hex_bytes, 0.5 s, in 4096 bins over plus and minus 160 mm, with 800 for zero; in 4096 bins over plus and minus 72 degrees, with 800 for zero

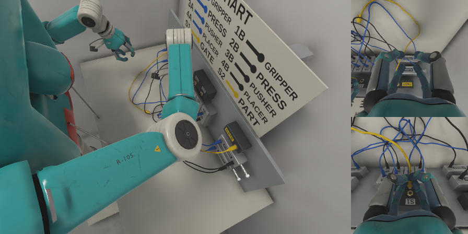R 66 552 431, 12 99 5, 37 -10 92, 7, tips 0 -5 121, 8 0 121, 0 15 123, -13 0 123. L -158 564 598, 39 90 17, -87 31 39, 30, tips 0 22 123, 22 0 123, 0 -22 123, -22 0 123. Base. Camera 764, 8 88 47, 100 -9 0

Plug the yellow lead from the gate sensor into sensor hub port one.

71890185380F80D7EAFFF800800800800800800800800800800800800800800800800800800C27800800800800800800800800800800800800800800800
